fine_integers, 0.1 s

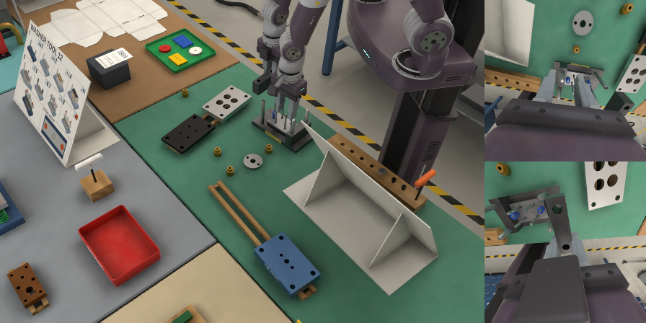R 396 -66 1015, -1 -1 -100, 58 -81 0, 26. L 396 132 1030, 0 0 -100, 58 -82 0, 38. Base. Camera 709 1157 1974, -12 -66 -74, -99 17 0
39587,-6624,101535,29826,9624,-133,2582,39607,13186,103008,29920,9529,12,3782,0,0,0

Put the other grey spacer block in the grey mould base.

38655,-3650,102161,29901,9504,35,1545,39595,13203,103010,29916,9528,21,3782,1,-1,1
